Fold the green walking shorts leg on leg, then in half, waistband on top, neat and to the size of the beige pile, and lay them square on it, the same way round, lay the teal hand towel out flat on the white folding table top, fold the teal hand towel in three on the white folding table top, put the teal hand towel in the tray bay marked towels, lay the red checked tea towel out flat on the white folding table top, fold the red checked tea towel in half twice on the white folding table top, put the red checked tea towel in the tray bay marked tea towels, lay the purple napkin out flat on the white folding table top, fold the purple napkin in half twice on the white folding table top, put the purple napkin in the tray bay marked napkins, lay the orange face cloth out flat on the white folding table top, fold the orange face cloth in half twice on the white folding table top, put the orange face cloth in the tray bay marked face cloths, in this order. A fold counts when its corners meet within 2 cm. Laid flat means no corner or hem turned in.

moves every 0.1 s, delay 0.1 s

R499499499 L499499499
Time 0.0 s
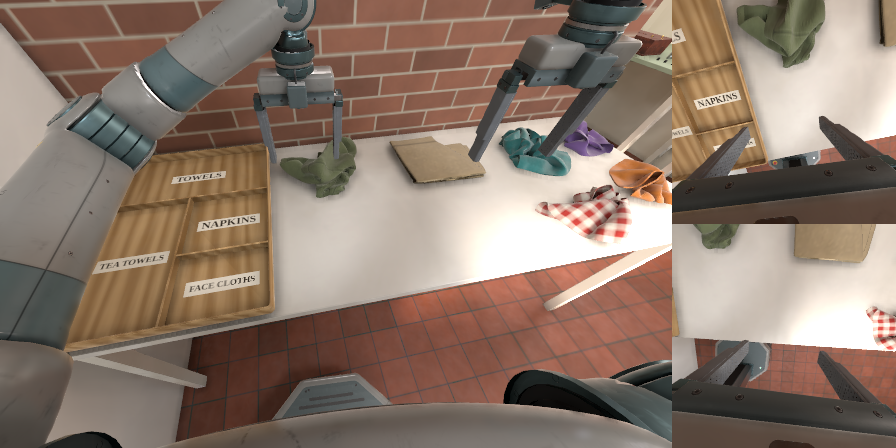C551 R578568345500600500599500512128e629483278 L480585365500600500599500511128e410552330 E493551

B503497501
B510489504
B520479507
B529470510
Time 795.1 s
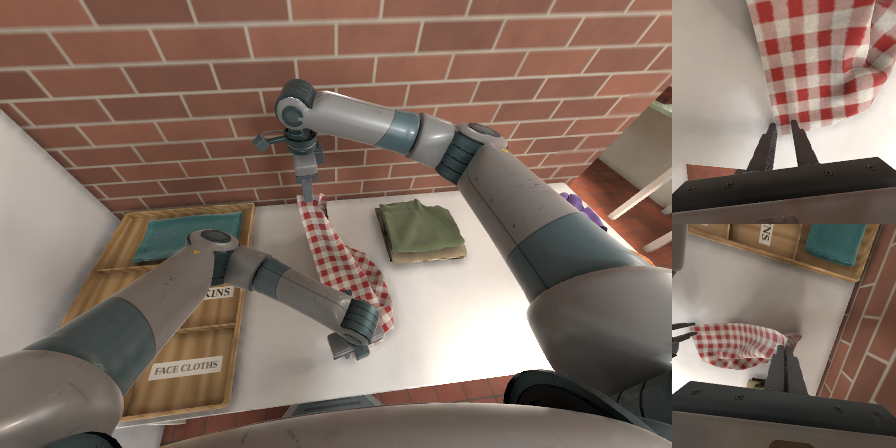C551 R478622370499600508480492598003e561570346 L510695288500600500593500536027e431612316 E493551

hold
L500505499500500500494
L500504499
L499504498500500500494
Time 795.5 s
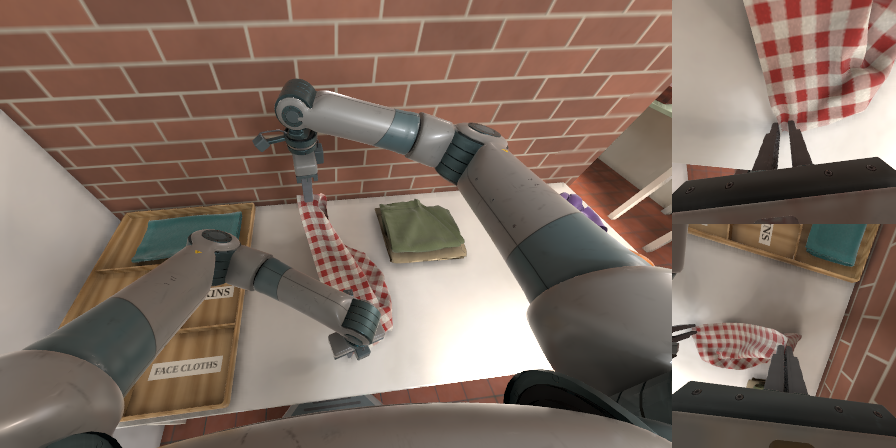C551 R478622370499600508480492598003e561570346 L510695288500600500593500536017e432612316 E493551

L500504498
L500504498500500501496
hold
L500503499500500500495
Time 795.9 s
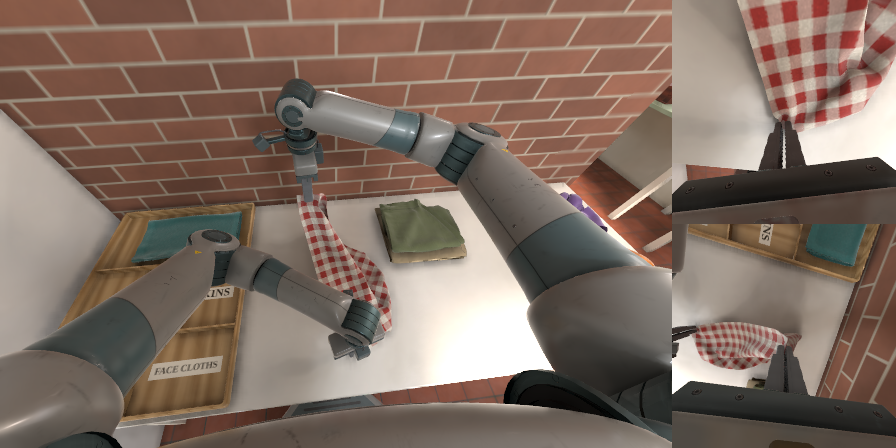C551 R478622370499600508480492598003e561570346 L510695288500600500593500536006e432612316 E493551

hold
L500504499
hold
hold
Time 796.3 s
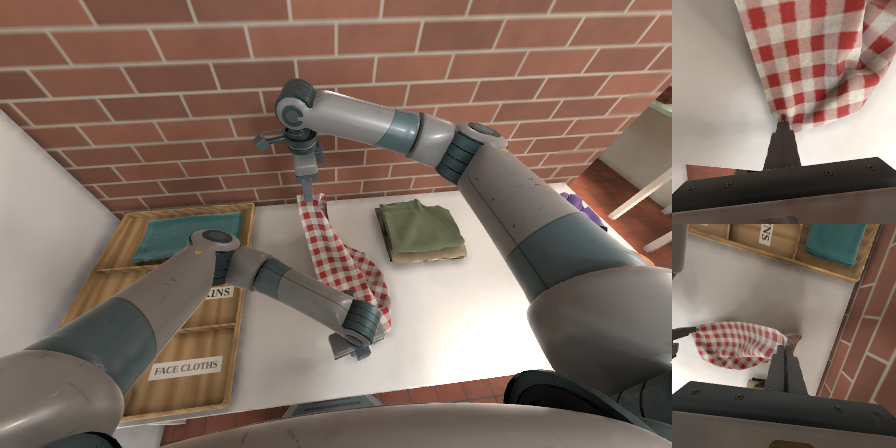C551 R478622370499600508480492598003e561570346 L510695288500600500593500536000e432612316 E493551

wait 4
L500502499
L500499499
L500494499500501500500
L498486500500503500500
L495476502500506500500e496481511
L492468505500508500500e493474515
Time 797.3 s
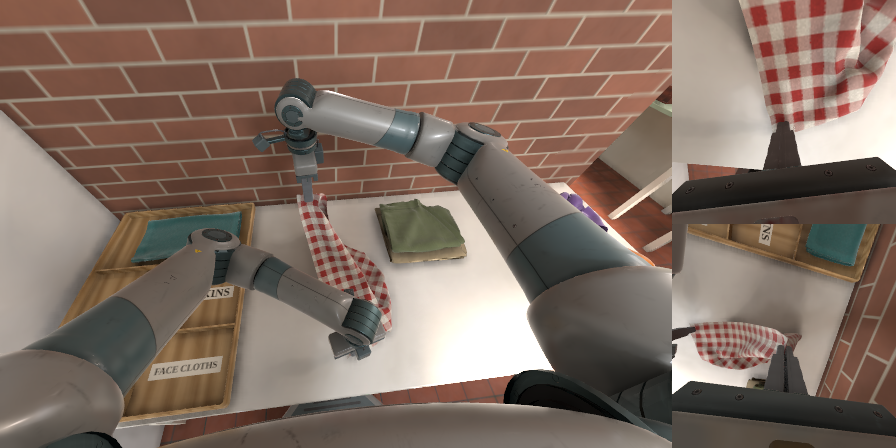C551 R478622370499600508480492598003e561570346 L510693288500600500594500535000e432612316 E493551

L491466507500508500500
L492469507500507500500
L495478505500505500500
hold
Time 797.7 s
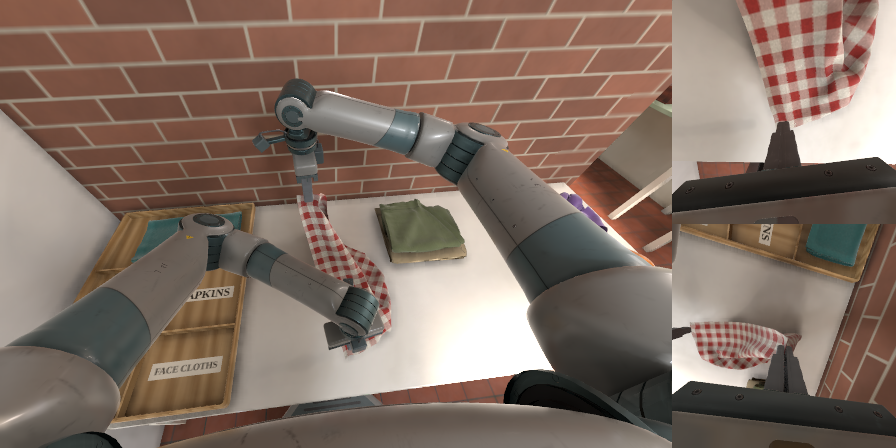C551 R478622370499600508480492598003e561570346 L507682290501600500596499526000e430603321 E493551

hold
hold
hold
hold
L498506497500497500517
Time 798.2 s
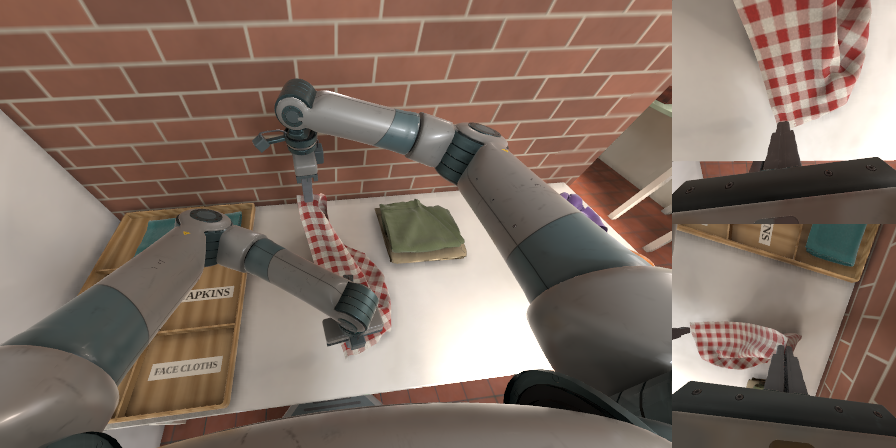C551 R478622370499600508480492598003e561570346 L507681291500600500597500525000e429602321 E493551

L497513495500494499534
L496523494500492499500
L498529494501491498500
L499531495501493499500e495519488
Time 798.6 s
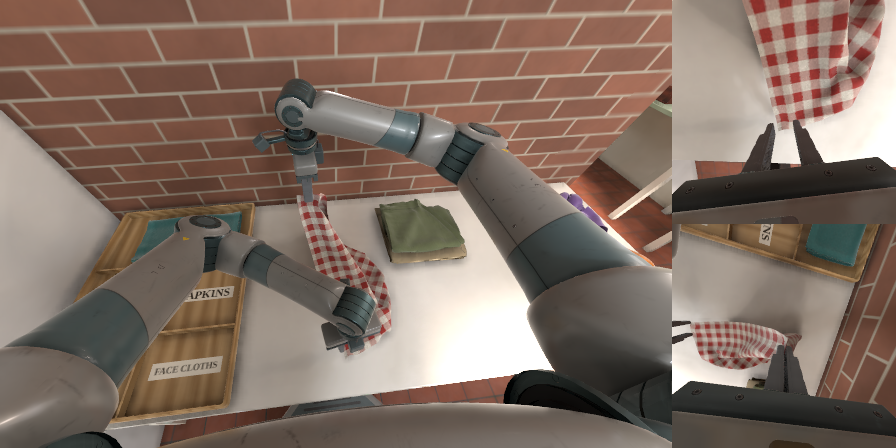C551 R478622370499600508480492598003e561570346 L506687289501600500595499532034e427607318 E493551

L500530496e498516490
L500523498
L500517498
hold
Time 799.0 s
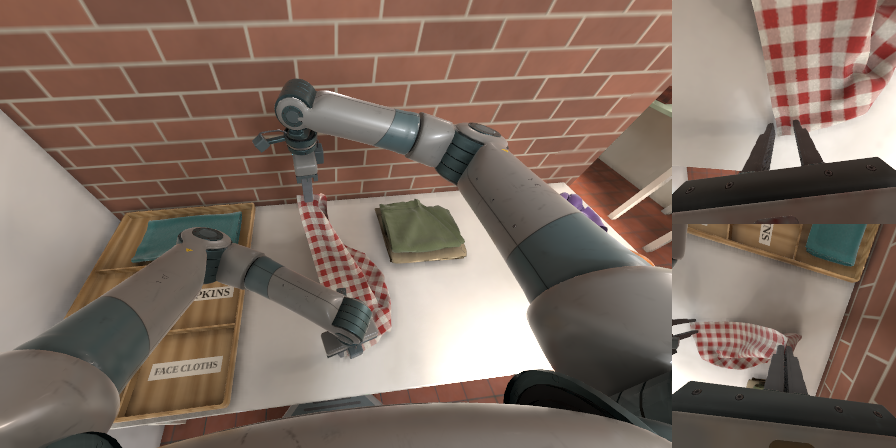C551 R478622370499600508480492598003e561570346 L506695289502600501593498536034e427611316 E493551

L500505500
hold
hold
hold
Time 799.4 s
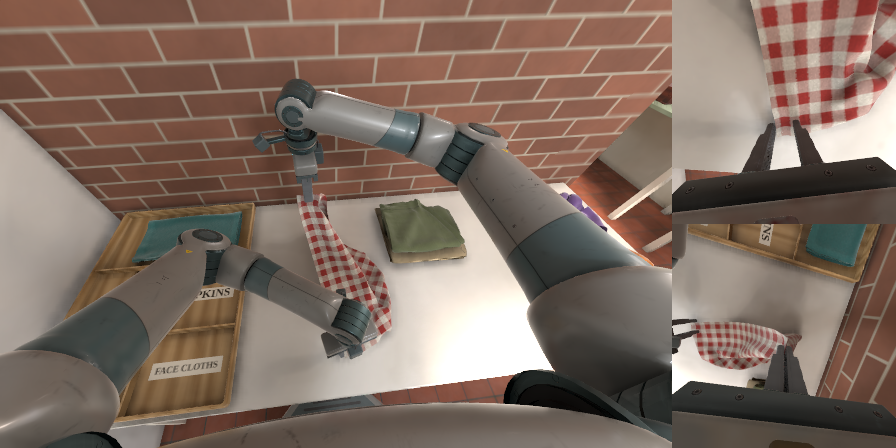C551 R478622370499600508480492598003e561570346 L507695289502600501593497535034e427611316 E493551

L500505499500500501494
hold
hold
hold
L499504499500500501495
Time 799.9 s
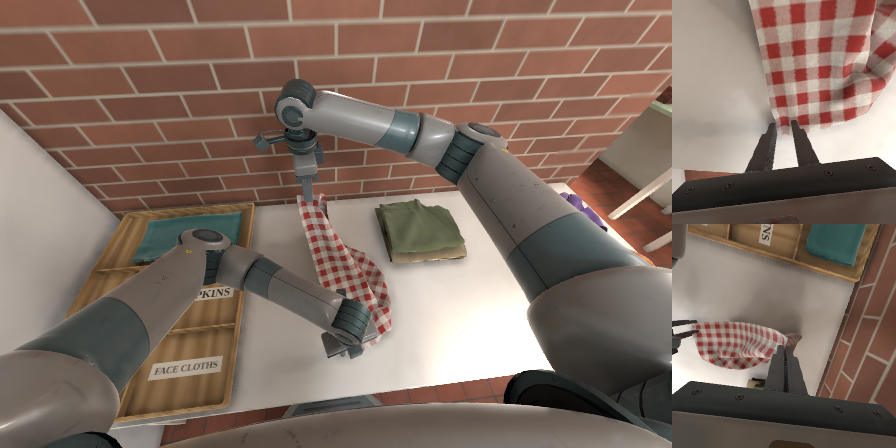C551 R478622370499600508480492598003e561570346 L507695289503600501594497535028e427611316 E493551

hold
hold
L498504499
L498504499499500501493
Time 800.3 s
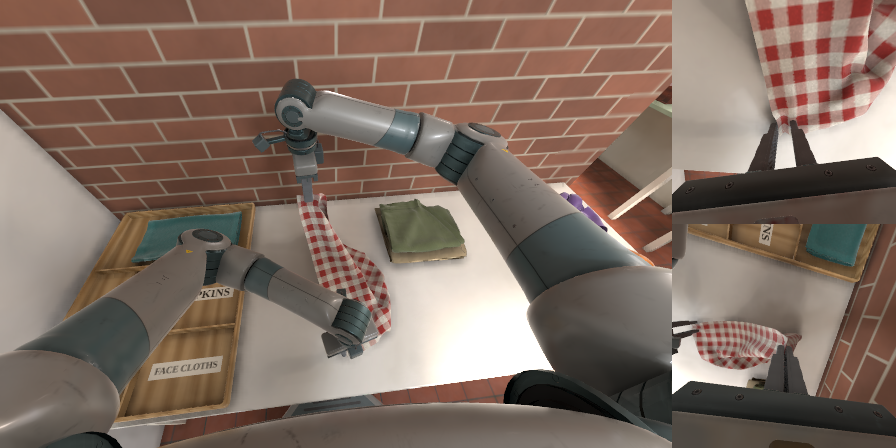C551 R478622370499600508480492598003e561570346 L507695289503600501594497535024e427611316 E493551

hold
hold
hold
L498504499500500501494
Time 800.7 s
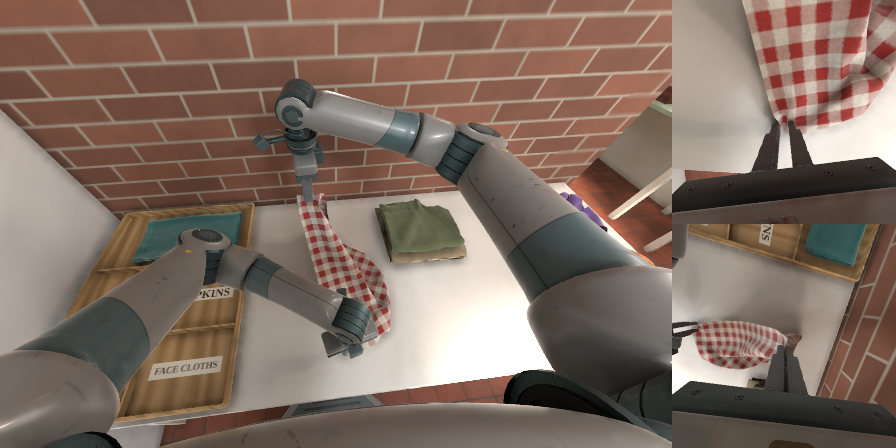C551 R478622370499600508480492598003e561570346 L507695289503600500594497535017e427611316 E493551

hold
hold
hold
L498504499500500501496
hold
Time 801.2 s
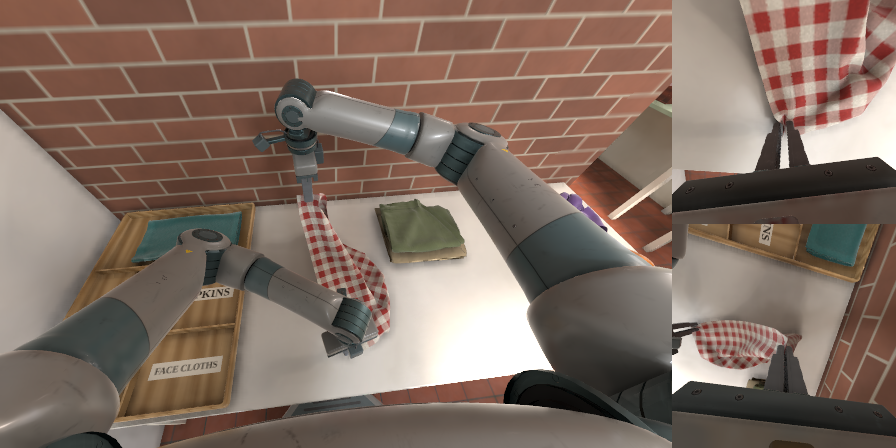C551 R478622370499600508480492598003e561570346 L507695289503600501594497535012e427611316 E493551

L498505499
hold
L498505499500499501495
L498505498
hold
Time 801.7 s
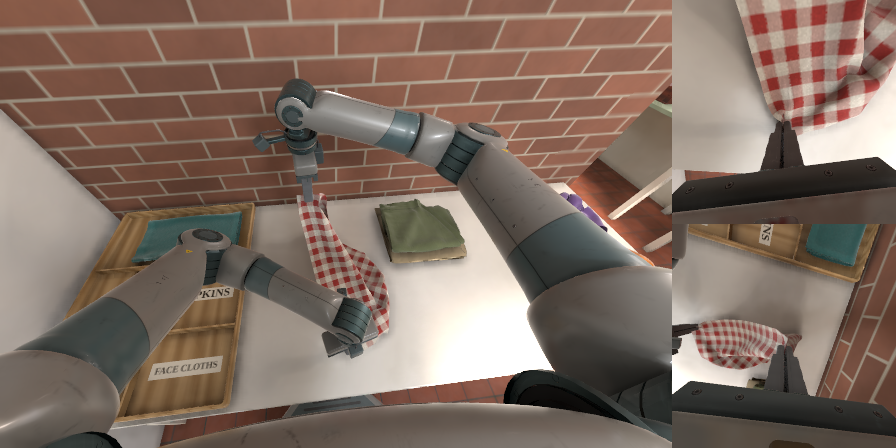C551 R478622370499600508480492598003e561570346 L507695289503600501594497535002e427611316 E493551

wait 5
L498502498
R500499499500502500500 L498499499500501501500
R502497499501505500500 L497491500500504501500
R504495500501509501500 L496482501500508501500
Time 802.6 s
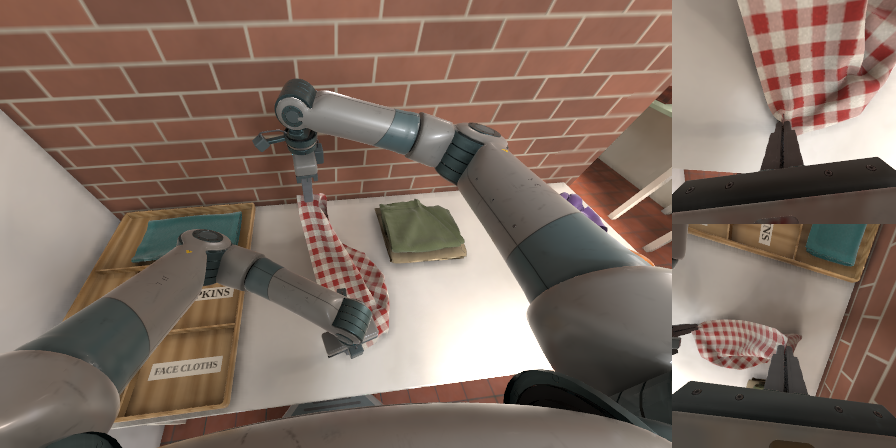C551 R478622370499600508481492598003e561570346 L507695289503600501593497536002e427612316 E493551

R511493503502513501500e511493501 L493469505500513501500e496471517
R519491508502517502500e519486501 L487459509500517501500e491460521
R529488512502520502500e527484500 L480449513499519501500e483450524
R536485515501521503500e533487498 L473442517499521501500e476443523
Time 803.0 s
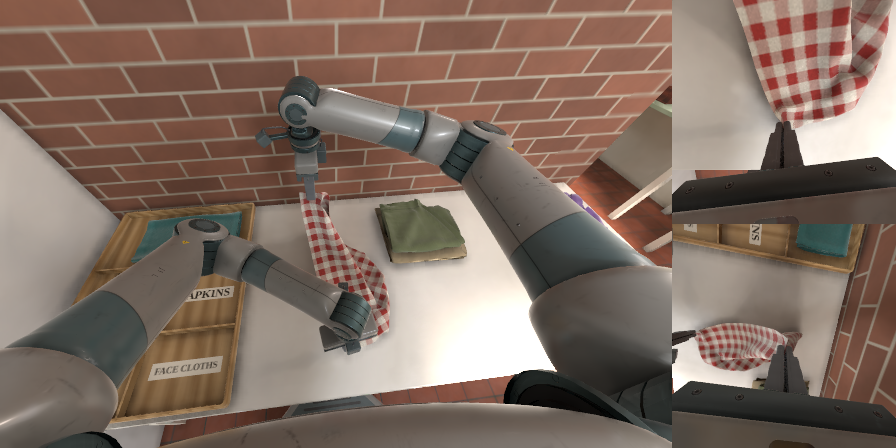C551 R481620371499599510493490599003e564568346 L505688291502600501597498525002e426605319 E493551

R541484517501521503500 L470437521499521502500e470437522
R543483518501521503500 L468436525500522502500e468433518
R542483515502521502500 L468438525500522502500e467434514
R541483512502521502500 L469441525501522502500e467436509
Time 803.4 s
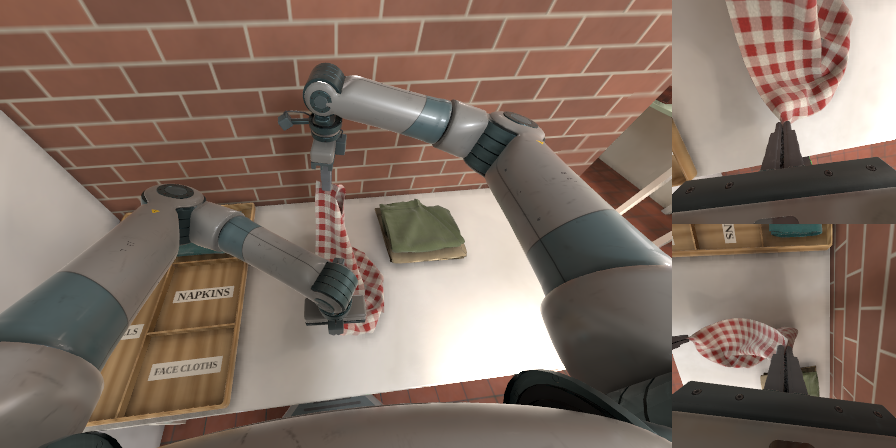C551 R493616376498599512515489598003e574564345 L496669297501600500600499502002e418587326 E493551

R538484509503521503500 L469444525502522502500
R535483508503520503500 L468446526504522503500
R534483506504520504500 L466448528505522503500
R533482506504519504500 L465450531506522504500
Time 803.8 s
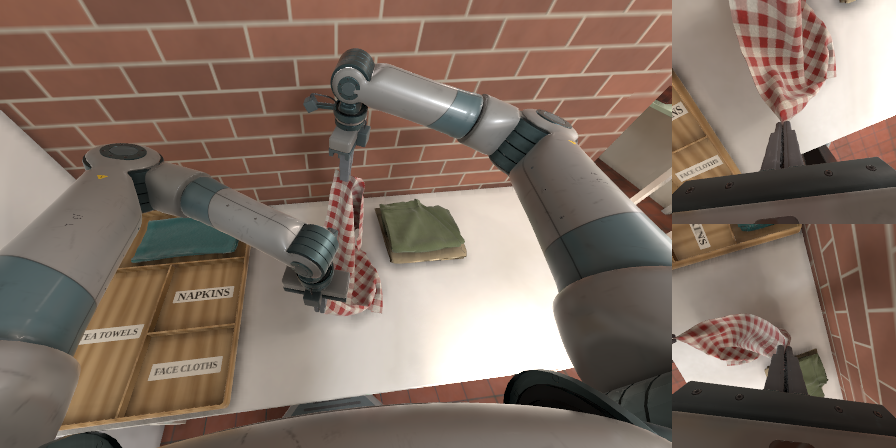C551 R505611380498599515537487592003e585563343 L487651305500600502598501478002e408567328 E493551

R532481505504519504500 L465452534506522504500
R531481505504519504500 L465453536506522504500
R531482504504519504500 L463454537506522503500
R529482503504519504500 L462454537506522503500
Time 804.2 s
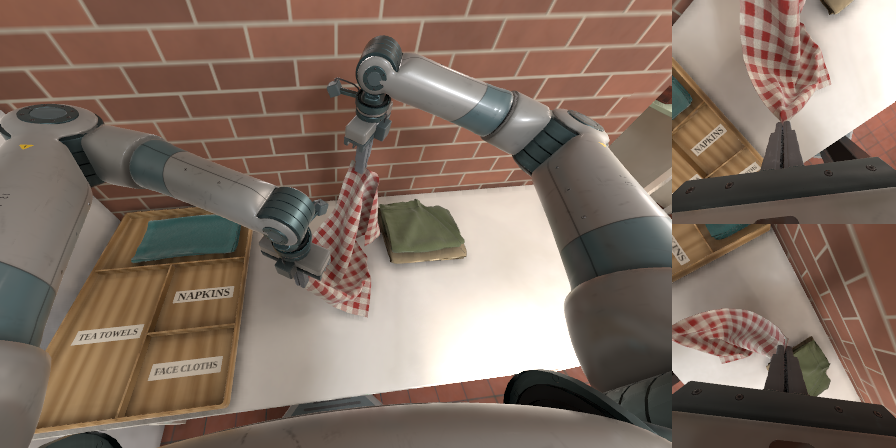C551 R515606382497598520556485582003e594561340 L476636316497600509590506456002e397551325 E493551

R528482502504519504500 L462456537506522503500
R527482503503519504500 L464457536507522504500e462464474
R526484503503519505500 L466460535507521504500
R526485504504518505500 L468462534507521505500
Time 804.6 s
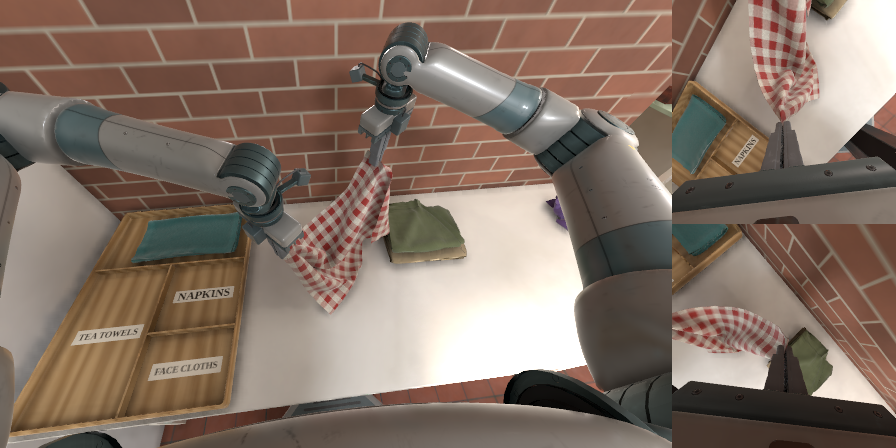C551 R525600384497597525574486566003e604560336 L463621329497599517575513435002e381536316 E493551

R526487503504517505500 L469464533506520505500
R525487501504516506500 L468465533506519506500
R524488500504516506500 L467466533506519507500
R523488499504516506500 L467466534507518507500
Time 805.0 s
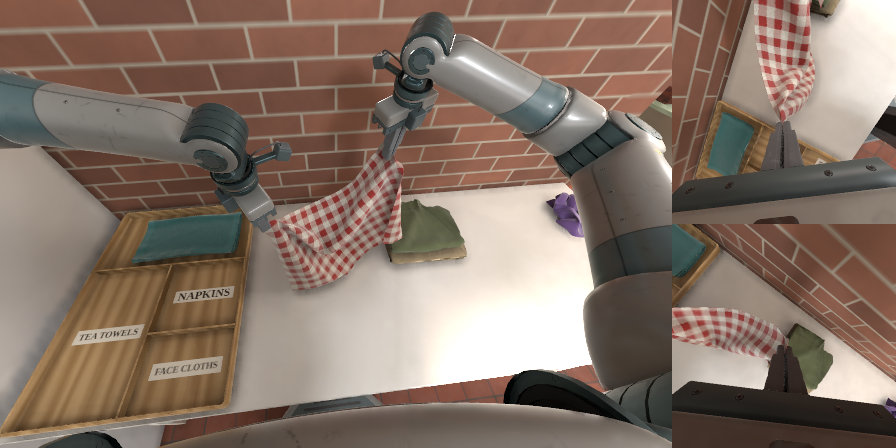C551 R533596385496595530586488550003e611559333 L453610340497597524558521421002e372529308 E493551

R523488496504516506500 L467467534507518507500
R523488493504515506500 L467469534507518507500
R524490491504515506500 L468471533507518507500e483490480
R524490490504515506500 L469472532507518507500
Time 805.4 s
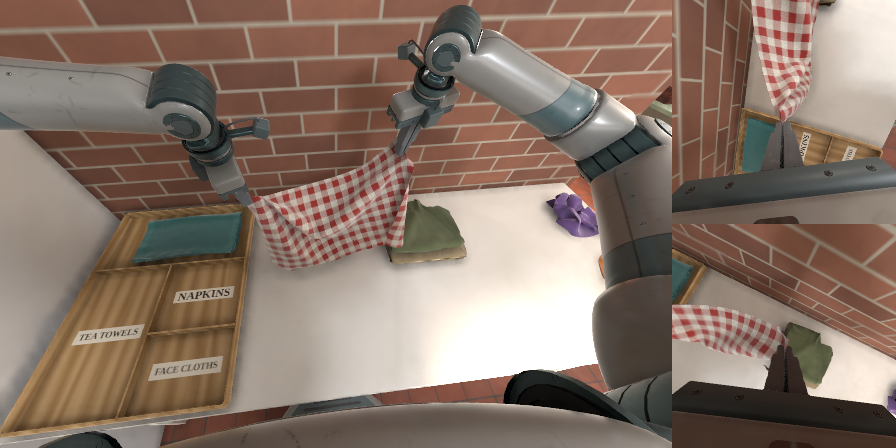C551 R541593384495594535593492535003e618560328 L443600351495595531540530413002e366526301 E493551

R523491489504515506500 L470474533507518507500
R522492488504515506500 L470476532507518507500
R518494489503513505500 L473481528506515506500
R513495492503511504500 L478485522505512505500
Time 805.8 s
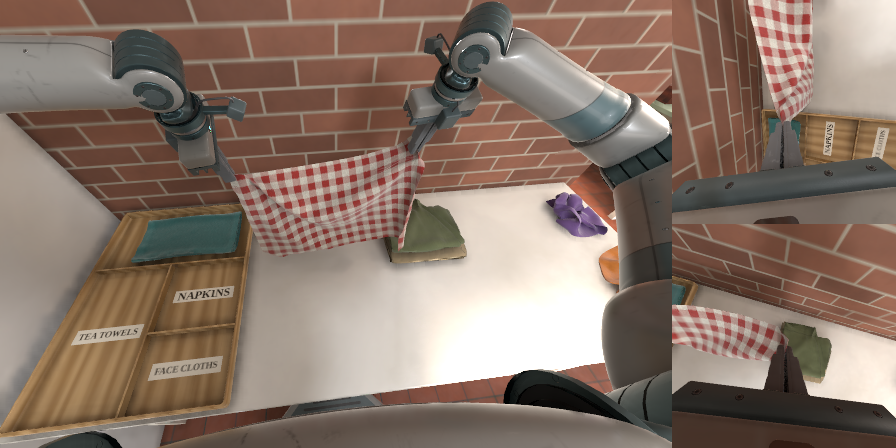C551 R548590381495592540598497519003e624560323 L434592361495592538520538410002e361524296 E493551

R508497494 L486490514
L493494507502504502500
hold
L499499500501501501500
